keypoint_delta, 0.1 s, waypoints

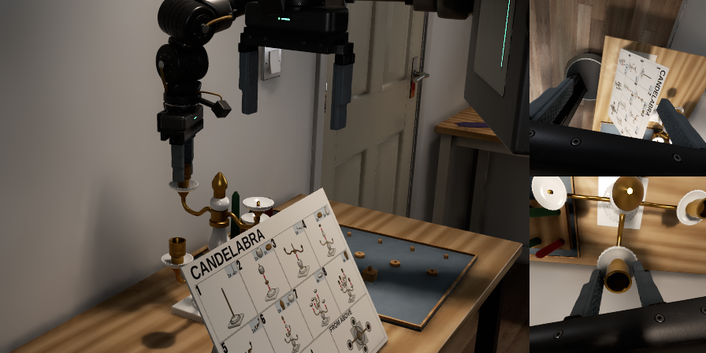R -142 442 1388, 0 100 0, -23 0 -97, 39. L 38 199 871, 0 100 0, -83 1 55, 110. Camera 1507, 1 31 95, 100 -3 0

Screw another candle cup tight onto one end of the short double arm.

R500500500472499500528499500 L500500500
